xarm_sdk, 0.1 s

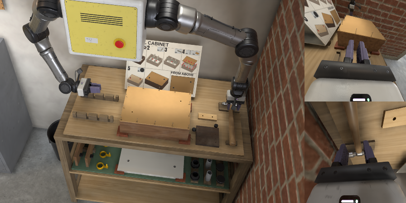R 178 -645 97, 0 -6 -100, 0 100 -6, 42. L 134 103 157, 1 -100 4, -100 -1 2, 13. Base. Camera -1106 -267 1416, 69 4 -73, 11 -99 5
right.set_servo_cartesian([178.1, -645.3, 96.5, -176.5, -0.2, 179.8])
right.set_gripper_position(380)
left.set_servo_cartesian([133.6, 102.7, 157.2, 32.3, -87.5, 58.1])
left.set_gripper_position(113)
base.move(0.0, 0.0, 0.0)

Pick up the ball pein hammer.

right.set_servo_cartesian([178.8, -645.2, 94.0, -176.5, -0.2, 179.5])
left.set_servo_cartesian([133.5, 102.5, 157.4, 32.5, -87.5, 57.9])
base.move(0.0, 0.1, 0.0)
